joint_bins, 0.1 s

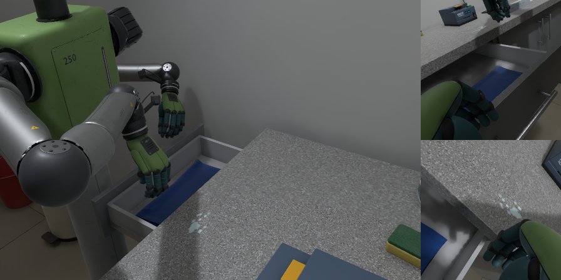R joints 87 26 -102 140 63 -99 119, 300 -68 960, -29 -7 -96, 95 -13 -28, 26, tips 15 26 124, 21 67 125, 4 67 125, -12 68 121, -27 70 109. L joints -58 11 43 138 93 -82 -53, 126 259 890, -12 -43 -89, -77 61 -19, 27, tips 15 -26 124, 21 -68 125, 4 -68 126, -12 -68 122, -28 -70 109. Camera 772 -654 1536, -39 76 -53, 90 43 -5

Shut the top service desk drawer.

128 128 128 128 128 128 128 70 128 128 128 128 128 128 128 128 128 128 128 128 128 128 128 127 129 126 126 120 129 115 72 128 128 128 128 128 128 128 128 128 128 128 128 128 128 128
